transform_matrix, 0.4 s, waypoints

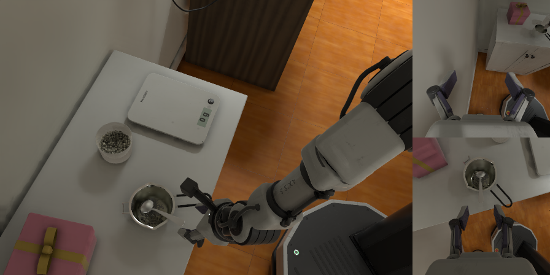R 606 -254 142, 23 -40 -88, -86 -51 1, 53. L 604 315 284, 59 -52 -62, -63 -77 4, 96. Camera 764 -58 963, -29 -39 -88, -90 43 10
right matrix: 0.458 -0.858 0.233 0.606 -0.757 -0.513 -0.404 -0.254 0.466 0.009 -0.885 0.142; gripper: 0.053
left matrix: 0.497 -0.634 0.592 0.604 -0.368 -0.772 -0.517 0.315 0.786 0.039 -0.618 0.284; gripper: 0.096

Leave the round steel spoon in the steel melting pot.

right matrix: 0.452 -0.859 0.241 0.599 -0.747 -0.513 -0.424 -0.244 0.488 0.012 -0.873 0.164
left matrix: 0.496 -0.634 0.593 0.604 -0.369 -0.773 -0.516 0.315 0.786 0.037 -0.618 0.284
